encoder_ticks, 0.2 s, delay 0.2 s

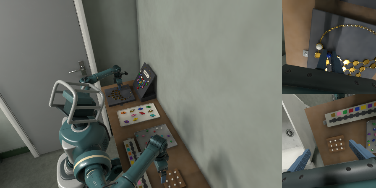R joints -10 123 30 112 -53 92 -145, 353 -325 237, 0 0 -100, 0 100 0, 110. L joints 90 87 -90 68 -90 90 -19, 363 653 40, 1 0 -100, 0 -100 0, 14. Torso joints 253. Base. Camera 157 -792 1124, 21 75 -63, 95 -31 -5
1935,3450,2388,3323,1443,3097,394,110,3070,3041,1026,2827,1027,3068,1834,14,253,0,0,2048

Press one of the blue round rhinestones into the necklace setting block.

1935,3451,2388,3324,1443,3097,394,110,3066,3041,1024,2828,1029,3062,1835,29,254,0,0,2048
